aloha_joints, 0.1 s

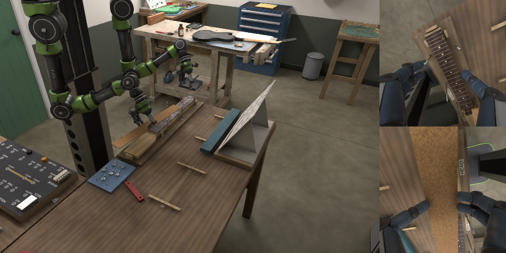R joints -36 -10 126 -27 -85 -141, 389 -55 999, 0 -1 -100, -99 12 0, 45, tips 0 -31 129, 12 31 131, -12 31 131. L joints 43 -5 127 40 -105 124, 373 401 1035, 0 -1 -100, 87 -50 0, 74, tips 0 46 146, 12 -44 146, -12 -44 147. Torso joints 744. Base. Camera 1113 -940 1787, -38 73 -57, 88 48 2
[0.753, -0.082, 2.214, 0.693, -1.824, 2.158, 0.58, 0.000, 0.046, 0.146, 0.012, -0.044, 0.146, -0.012, -0.044, 0.147, -0.636, -0.181, 2.195, -0.466, -1.478, -2.469, 0.35, 0.000, -0.031, 0.129, 0.012, 0.031, 0.131, -0.012, 0.031, 0.131, 0.744, 0.000, 0.000, 0.000]

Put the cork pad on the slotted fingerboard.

[0.753, -0.082, 2.213, 0.694, -1.825, 2.158, 0.59, 0.000, 0.046, 0.146, 0.012, -0.045, 0.146, -0.012, -0.045, 0.147, -0.756, -0.111, 2.126, -0.483, -1.502, -2.426, 0.24, 0.000, -0.022, 0.126, 0.012, 0.023, 0.129, -0.012, 0.023, 0.128, 0.744, 0.000, 0.000, 0.000]
